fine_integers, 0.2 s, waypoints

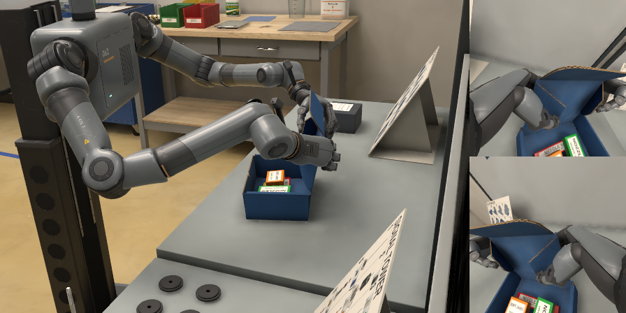R 659 -113 968, -16 81 -57, 99 11 -12, 47, tips 17 15 124, 26 78 125, 6 78 124, -15 77 121. L 652 36 969, -7 -82 -56, -99 1 12, 48, tips 17 -13 124, 26 -78 125, 6 -78 124, -15 -78 121. Base. Camera 744 -1263 1477, -22 89 -41, 98 21 -5
65943,-11306,96766,-15568,-16367,-6883,4663,1716,1481,12371,2637,7790,12467,560,7797,12441,-1531,7748,12119,65190,3567,96928,16491,-15600,7469,4797,1697,-1319,12359,2634,-7770,12497,560,-7763,12445,-1539,-7825,12097,0,0,0

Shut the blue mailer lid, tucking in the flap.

65664,-11779,96951,-15412,-16384,-6691,4351,1719,1818,12373,2656,7797,12473,560,7867,12448,-1486,7738,12113,64874,3958,97109,16439,-15583,7298,4503,1696,-1658,12357,2655,-7760,12501,560,-7777,12444,-1558,-7831,12093,-9,-1,-2
